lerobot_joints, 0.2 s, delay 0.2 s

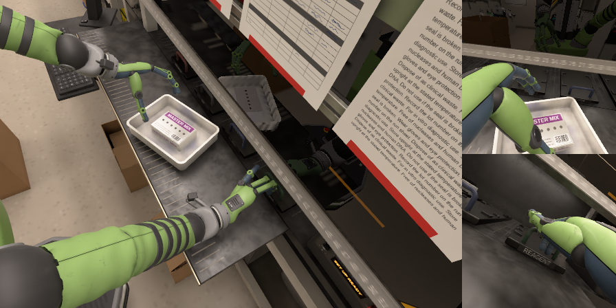R joints 2 44 -5 103 -3 -47 -15, 831 -260 999, 67 0 -74, 74 0 67, 0, tips 73 112 91, 22 80 122, 4 84 130. L joints -54 28 -48 112 -35 -1 80, 691 83 1148, 30 -48 -82, -90 -42 -8, 117, tips 15 25 142, 23 -107 144, 6 -107 144. Torso joints 512. Camera 525 -479 1725, 36 45 -82, 85 -52 10
{"right_j1.pos": 2.0, "right_j2.pos": 44.3, "right_j3.pos": -4.8, "right_j4.pos": 102.7, "right_j5.pos": -2.9, "right_j6.pos": -46.9, "right_j7.pos": -15.5, "right_grip.pos": 0, "right_thumb_x.pos": 73.1, "right_thumb_y.pos": 111.8, "right_thumb_z.pos": 91.4, "right_index_x.pos": 22.0, "right_index_y.pos": 79.8, "right_index_z.pos": 121.8, "right_middle_x.pos": 4.5, "right_middle_y.pos": 83.8, "right_middle_z.pos": 130.0, "left_j1.pos": -54.3, "left_j2.pos": 27.9, "left_j3.pos": -47.9, "left_j4.pos": 111.9, "left_j5.pos": -34.5, "left_j6.pos": -1.0, "left_j7.pos": 79.7, "left_grip.pos": 99, "left_thumb_x.pos": 15.2, "left_thumb_y.pos": 24.6, "left_thumb_z.pos": 141.7, "left_index_x.pos": 22.7, "left_index_y.pos": -107.0, "left_index_z.pos": 144.1, "left_middle_x.pos": 5.8, "left_middle_y.pos": -107.0, "left_middle_z.pos": 144.2, "t1.pos": 511.9}

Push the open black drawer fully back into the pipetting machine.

{"right_j1.pos": 1.9, "right_j2.pos": 46.0, "right_j3.pos": -4.7, "right_j4.pos": 99.1, "right_j5.pos": -2.8, "right_j6.pos": -44.9, "right_j7.pos": -15.4, "right_grip.pos": 0, "right_thumb_x.pos": 73.1, "right_thumb_y.pos": 111.8, "right_thumb_z.pos": 91.4, "right_index_x.pos": 22.0, "right_index_y.pos": 79.8, "right_index_z.pos": 121.4, "right_middle_x.pos": 4.2, "right_middle_y.pos": 85.2, "right_middle_z.pos": 130.2, "left_j1.pos": -53.8, "left_j2.pos": 28.0, "left_j3.pos": -47.4, "left_j4.pos": 111.7, "left_j5.pos": -34.6, "left_j6.pos": -0.9, "left_j7.pos": 79.7, "left_grip.pos": 99, "left_thumb_x.pos": 15.2, "left_thumb_y.pos": 25.3, "left_thumb_z.pos": 141.7, "left_index_x.pos": 22.6, "left_index_y.pos": -106.7, "left_index_z.pos": 144.0, "left_middle_x.pos": 5.8, "left_middle_y.pos": -106.5, "left_middle_z.pos": 144.2, "t1.pos": 511.9}
